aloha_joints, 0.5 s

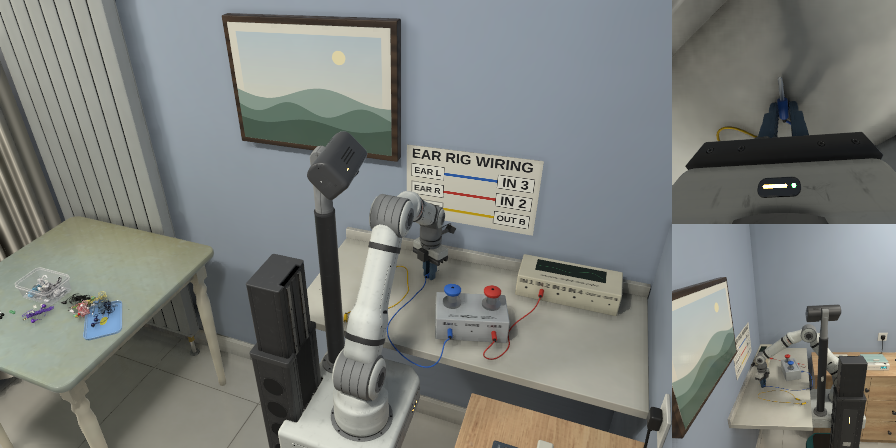R joints -87 28 97 0 54 25, 89 545 12, 0 0 -100, 89 -46 0, 16. Torso joints 368. Base. Camera 467 -901 1144, -37 76 -53, 91 40 -6
[-1.518, 0.497, 1.700, 0.001, 0.945, 0.429, 0.14, 0.368, 0.000, 0.000, 0.000]

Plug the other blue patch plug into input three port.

[-1.516, 0.483, 1.691, 0.001, 0.967, 0.414, 0.00, 0.367, 0.000, 0.000, 0.000]
